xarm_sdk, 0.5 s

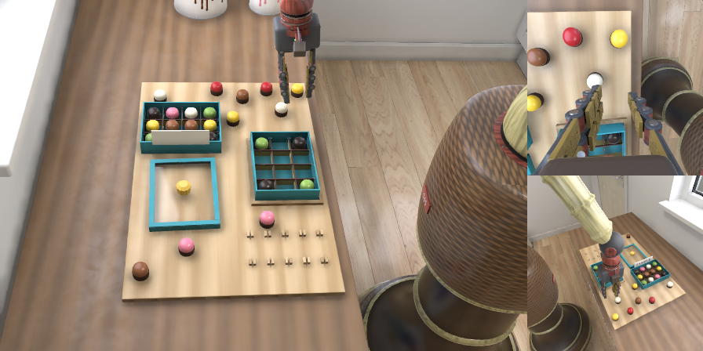R 474 -243 878, -12 0 -99, -99 -11 12, 38. Base. Camera 572 798 1722, -3 -68 -74, -100 -3 7
arm.set_servo_cartesian([474.0, -243.1, 877.5, 173.2, 0.7, -83.4])
arm.set_gripper_position(243)
base.move(0.0, 0.0, 0.0)

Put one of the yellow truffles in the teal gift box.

arm.set_servo_cartesian([465.5, -322.5, 851.7, 179.8, 0.5, -83.4])
base.move(0.1, -0.2, 0.0)
